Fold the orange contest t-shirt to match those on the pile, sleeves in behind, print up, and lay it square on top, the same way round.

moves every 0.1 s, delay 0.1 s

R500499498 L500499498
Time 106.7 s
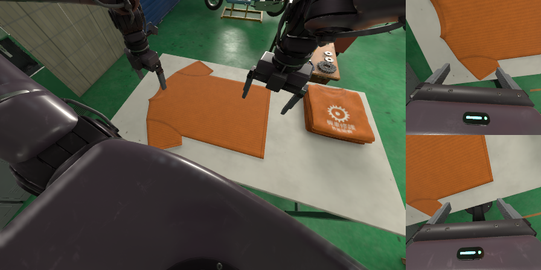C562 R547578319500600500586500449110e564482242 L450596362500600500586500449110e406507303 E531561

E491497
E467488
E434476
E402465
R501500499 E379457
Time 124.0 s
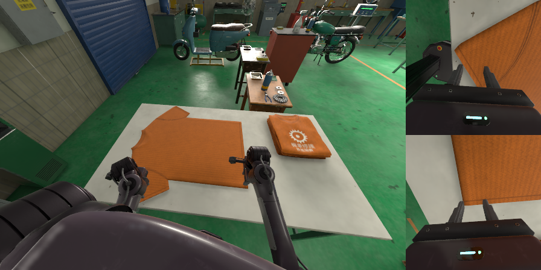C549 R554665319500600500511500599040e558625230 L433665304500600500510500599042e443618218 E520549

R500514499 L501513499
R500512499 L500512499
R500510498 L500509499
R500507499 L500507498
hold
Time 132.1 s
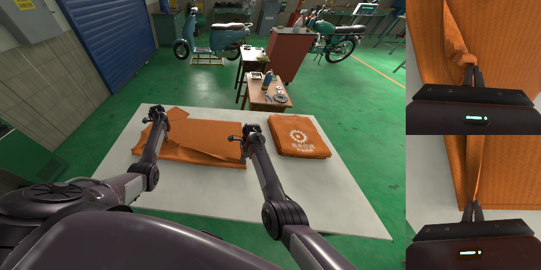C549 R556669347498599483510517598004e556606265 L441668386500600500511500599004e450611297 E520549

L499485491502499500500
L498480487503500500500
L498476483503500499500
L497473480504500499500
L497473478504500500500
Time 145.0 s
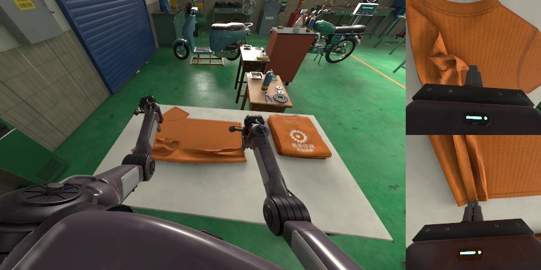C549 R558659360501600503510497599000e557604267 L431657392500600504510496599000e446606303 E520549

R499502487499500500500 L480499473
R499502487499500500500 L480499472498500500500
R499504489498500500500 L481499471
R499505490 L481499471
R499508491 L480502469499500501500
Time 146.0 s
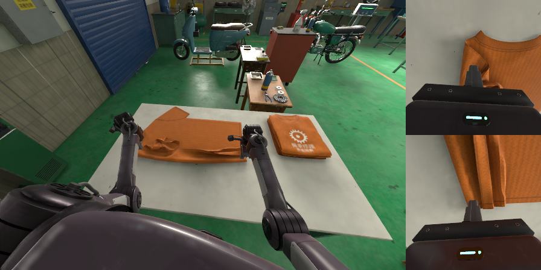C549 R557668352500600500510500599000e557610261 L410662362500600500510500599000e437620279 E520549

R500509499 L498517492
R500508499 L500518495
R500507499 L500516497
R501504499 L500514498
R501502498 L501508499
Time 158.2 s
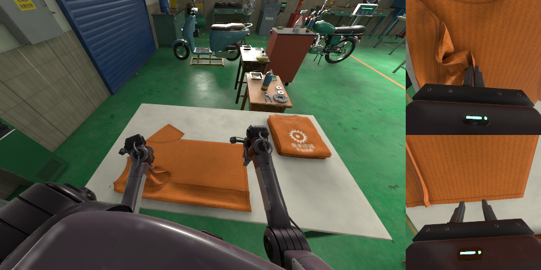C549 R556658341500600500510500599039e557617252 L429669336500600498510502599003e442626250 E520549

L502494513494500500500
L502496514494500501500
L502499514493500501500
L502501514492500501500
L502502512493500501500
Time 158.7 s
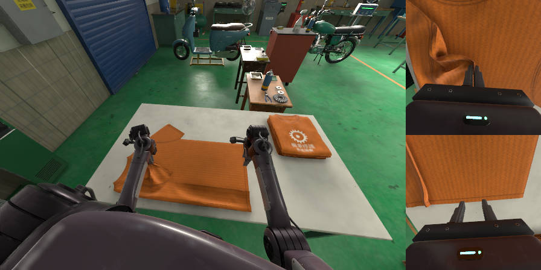C549 R556657341500600500510500599039e557617251 L430667344499599486510514598003e438625263 E520549

L501503511494500501500
L501503508495500501500
L500503506497500500500
L501501502499500500500
hold
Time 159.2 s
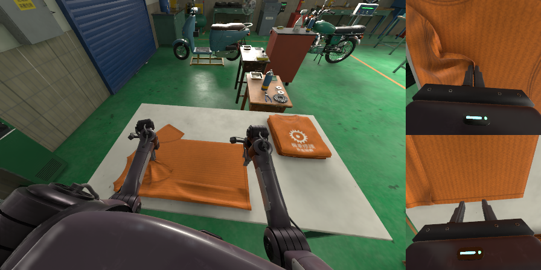C549 R556658341500600500510500599039e557617251 L430669350498597475510525596003e437622274 E520549

hold
L500499499
hold
L501500499500500500515
hold
hold
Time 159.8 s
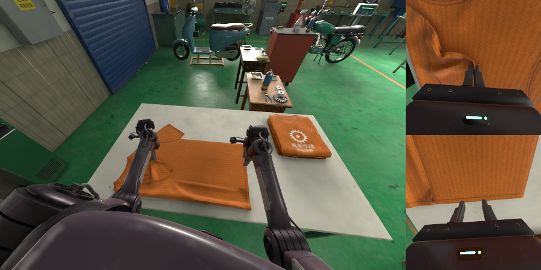C549 R556658341501600500510500599039e557617251 L431669350497597475510526596003e437622275 E520549

L500498499
hold
hold
hold
hold
L501499500
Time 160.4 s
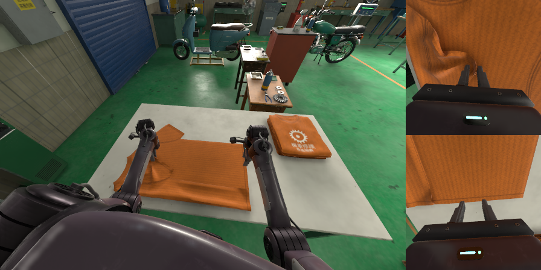C549 R556658341500600500510500599039e557617251 L430669350497597475510526596018e437622275 E520549

L501499504502500500500
L502499508504500500500
L503498512506500499500
L503496516508500499508
L503494518508500499500
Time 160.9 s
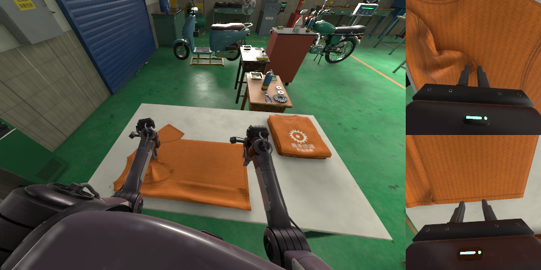C549 R556658341500600500510500599039e557617251 L431669354498598480510520597018e439622276 E520549

L503492519507500499517
L505488519507500499500
L507484518507500500507
L508482516506500500500
L508482513505500500504
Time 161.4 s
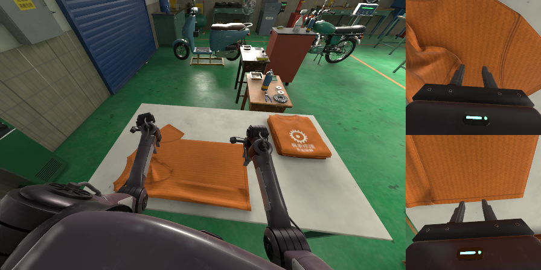C549 R556658341501600500510500599039e557617251 L433664365499600493510507599042e442620280 E520549

L507484510504500499500
L505488506503501499500
L503493502502501500500
L502497500
hold
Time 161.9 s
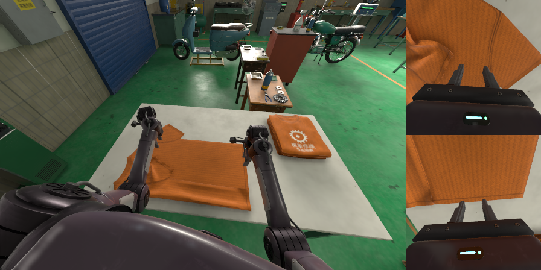C549 R556658341500600500510500599039e557617251 L436657370500600500511500599046e442619282 E520549

hold
B501501500
B507505500
B518511500
B529518500
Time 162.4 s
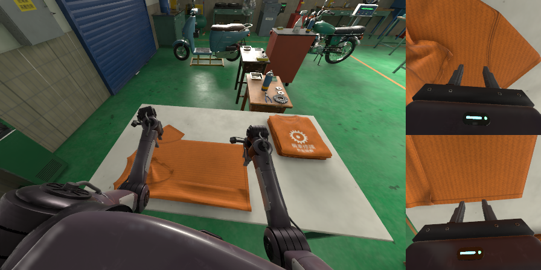C549 R556657342500600500510500599039e557617252 L436657371500600500511500599046e442620283 E520549

B537524500
B540526500
B537523500
B530519500
B519512500
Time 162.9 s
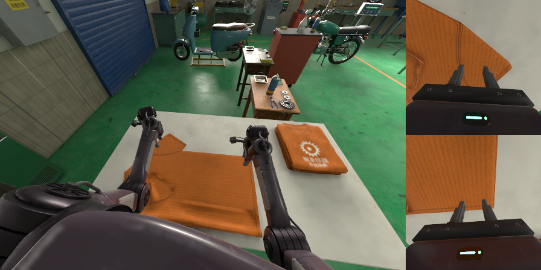C549 R556658340501600499510501599039e558616247 L436658369500600499511501599046e444619279 E520549

B508505499
hold
hold
hold
hold
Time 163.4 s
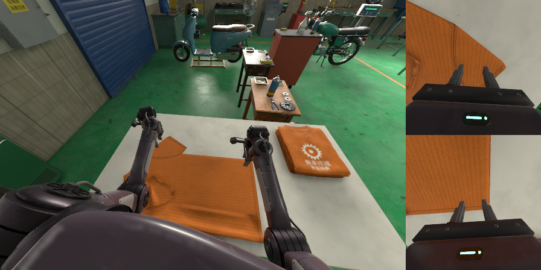C549 R556657341500600500510500599039e557617251 L436657370500600500511500599046e442620283 E520549

hold
hold
hold
hold
hold
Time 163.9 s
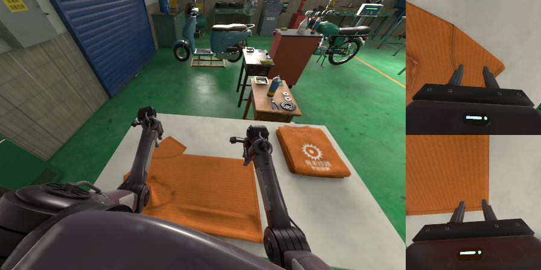C549 R556657341500600500510500599039e557617251 L436657370500600500511500599046e443619282 E520549

R503500501 L502499503
R506500503 L505499507
R508500505499500500500 L507499511499500500500
R509501505 L508501512
R510503505499500501500 L508501514499500500500
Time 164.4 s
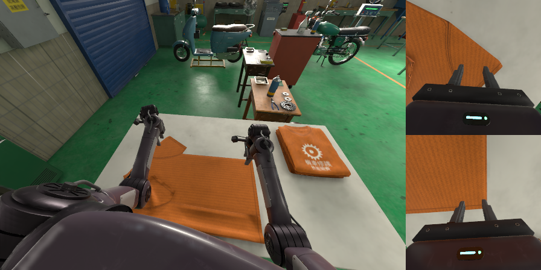C549 R559658343501600499510501599039e558616253 L438658374500600499511501599046e443618286 E520549

R511505505499500501497 L508502515499500500500
R510506506499500500500 L508503516499500501500
R509507506498500500500 L509505516499500501500
R509509505 L508506516499500500500
R508509504499500500500 L507507515499500500500
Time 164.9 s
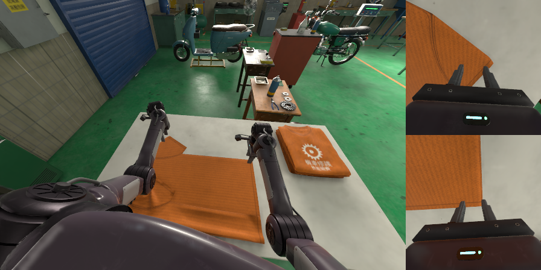C549 R564662347500600495510505599036e559612258 L442660383499600496511504599046e447613295 E520549

R506510502499500500500 L506508514499499500500
R505512501 L505509513
R503514501 L504512512500500500500
R502513501 L503515510
R501512500 L503515505
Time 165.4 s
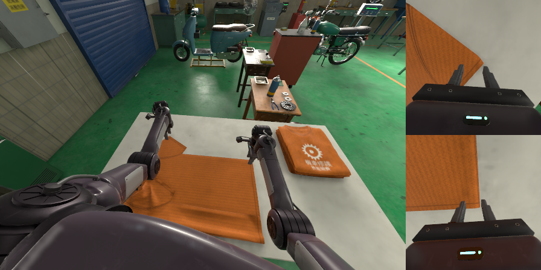C549 R567669348500600494510506599036e560610260 L445667391499600494510506599046e450605304 E520549

R501511498 L502513501
R501508497 L501510499
R501506498 L500508498
L500504498
R500502498
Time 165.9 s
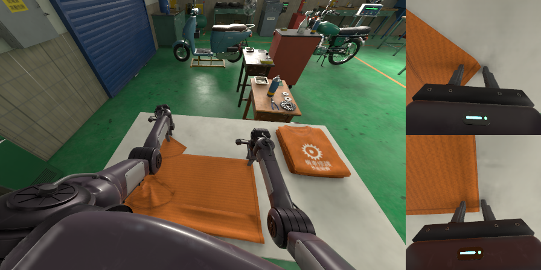C549 R567673349500600495510506599037e560610261 L445673393500600494510506599046e452602307 E520549

R500502499 L500502498
hold
R500502499499500500496 L500502498499500500493
R500502498 L500502497
R500502498500500500491 L500501496499500500486
R500502497499500501500 L500501495
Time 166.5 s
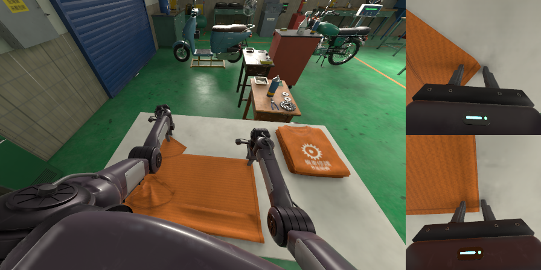C549 R567673349500600494510506599036e560609262 L445673393500600494510506599045e452602308 E520549

R500502495498500501487 L499501493498500501490
R500502494498500500500 L499501492497500501500
R500502494498500500494 L499501492497500500496
R500502493497500500500 L499501492
R500502494498500500496 L499501492498500501494
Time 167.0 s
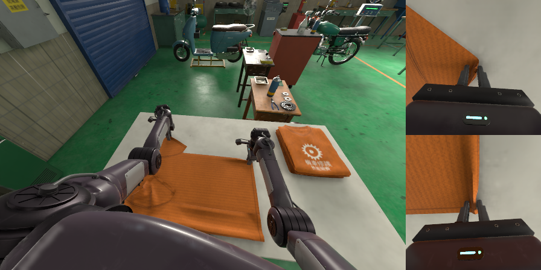C549 R567673348499600492510508599017e560609262 L445673391499600492510508599020e451602307 E520549

R500502494498500501500 L500501492497500501500
R500502494497500501493 L500501493497500500493
R499502493498500500493 L500501493498500500493
R500502494499500500500 L499501493
R500502494 L499501493499500500495
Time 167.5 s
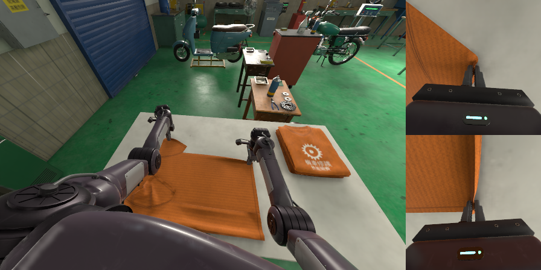C549 R566673346499599489510511599006e560609262 L445673389499599489511511599005e451602307 E520549

R500502495 L500501494
hold
hold
hold
hold
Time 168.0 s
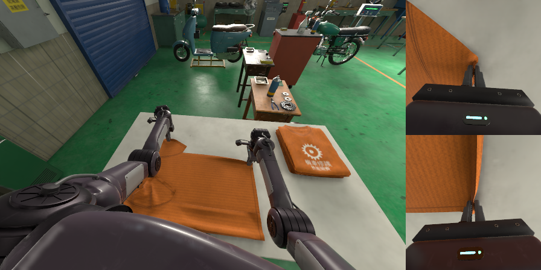C549 R566673345499599488510512599006e560610261 L445673388499599488511512599004e451603306 E520549

hold
hold
R501498497501500500500 L500494497501500500500
R501494497502500500500 L500486496502500500500
R500491497504500499500 L500480495504499500500
R500489497505500499490 L500477494504500500500
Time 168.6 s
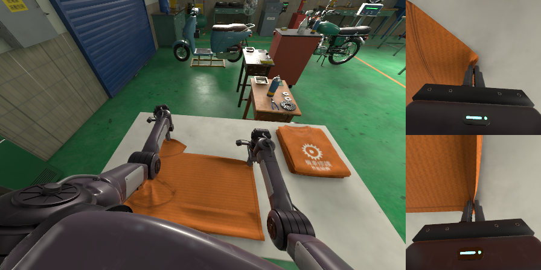C549 R566672345499599490510510599006e560611259 L445671387499599489511511599004e451605303 E520549

R500489495506500499500 L500474491505500500500
R501488495507500500500 L499472490506500499500
R500487494508500500500 L499471486506500499500
R500487493508500499500 L498470484506500499500
R500487491508500499500 L498470480507500499500
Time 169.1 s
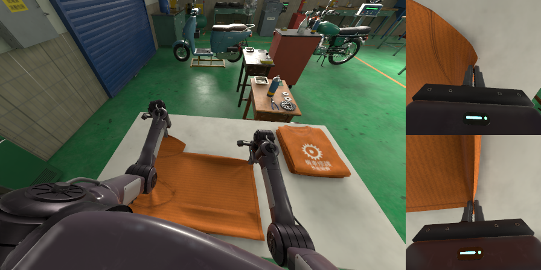C549 R566666343500600502510498599004e559616251 L444657383500600500511500599004e447613294 E520549

R500487490509500499500 L498470478507500499500
R499488489509500499500 L498472475507500500500
R499489488509500499500 L497474473507500500500
R499491487509500499500 L497477471507499499500
R499492487508500499500 L497480470506499499500
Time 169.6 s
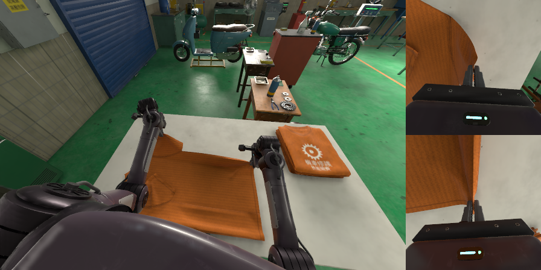C549 R566659338502598518510481598004e559622239 L443641371501599514511486598004e441620281 E520549

R500493488507500499500 L497484470505500499500
R500494488507500499500 L497486471505500499500
R499495488507500500500 L497489472505500500500
R499496489507500500500 L498491474504500500500e499505474
R500497490506500499500 L498494477504500499500
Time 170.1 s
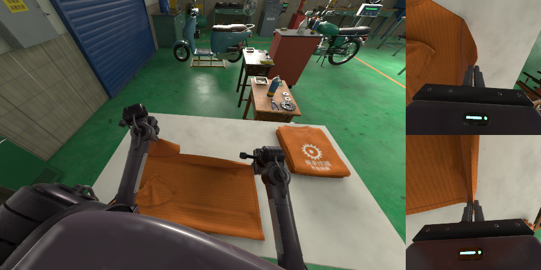C549 R565656332503595532510468594004e558626226 L441633356503597525510475596004e436624266 E520549

R500498491505500499500 L498495480504500500500
R500499493504500500500 L499497484503500500500
R500499495503500500500 L499498487
R500499497 L499498492501500500500
R500500498 L500499497
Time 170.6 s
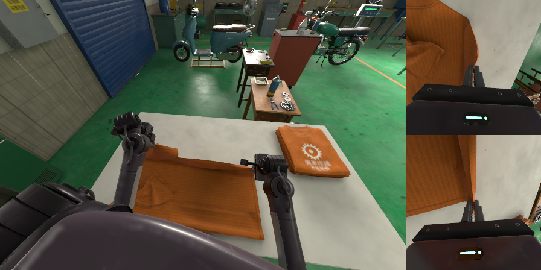C549 R565655329504592540509460591004e558627219 L440631346503595531510469595004e438625255 E520549

hold
hold
hold
L501499499
R501499500 L501499500 B499500500
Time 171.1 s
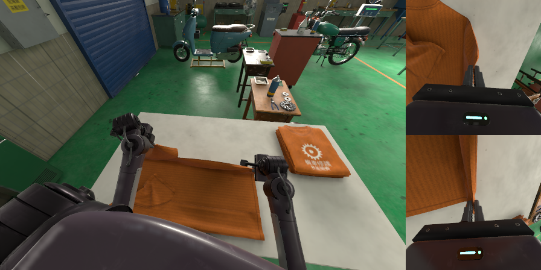C549 R565655328504591540509460591004e559627218 L440631346503595531510469595004e437625254 E520549

R501499502 L501499502 B497499500
R501499504 L501499503 B496499500
R501499504 L501499503 B495499500
R501500505 L501499505 B493498500
R501500507 L501499507 B492498500
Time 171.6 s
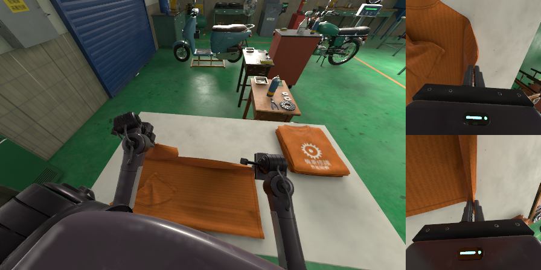C549 R565655330504592540509460591004e559626220 L440631347503595531510469595004e438625256 E520549

R502499508 L502499508 B491498500
R502499509 L501499509 B490498500
R501499510 L501499510 B489497500
R501499511 L502499511 B488497500
R502499512 L502499512 B487496501
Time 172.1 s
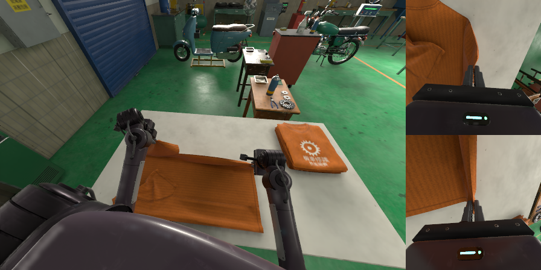C549 R565655335504592540509460591004e559626225 L441631352503595531510469595004e438625261 E520549

R502499512 L502498512 B486496501
R502499513 L502498513 B485496500
R502499514 L502499514 B485497500
R502499514 L502499514 B485497500
R502499515 L502499515 B484496500
